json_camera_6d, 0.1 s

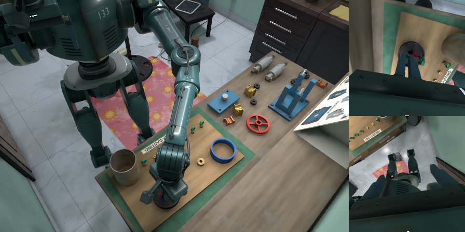R -319 -173 616, -1 60 80, -90 34 -26, 110. L -26 233 707, -9 65 76, -62 -63 47, 8. Base. Camera 808, 1 -60 -80
{"right": {"position": [-0.319, -0.173, 0.616], "rotation": [0.428, 0.722, -0.543, -0.904, 0.338, -0.263], "gripper": 0.110}, "left": {"position": [-0.026, 0.233, 0.707], "rotation": [-0.780, 0.426, -0.459, -0.620, -0.629, 0.469], "gripper": 0.008}, "base": [0.000, 0.000, 0.000]}

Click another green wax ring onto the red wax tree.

{"right": {"position": [-0.319, -0.173, 0.616], "rotation": [0.428, 0.722, -0.543, -0.904, 0.338, -0.263], "gripper": 0.110}, "left": {"position": [-0.026, 0.230, 0.703], "rotation": [-0.780, 0.426, -0.459, -0.620, -0.630, 0.468], "gripper": 0.007}, "base": [0.000, 0.000, 0.000]}
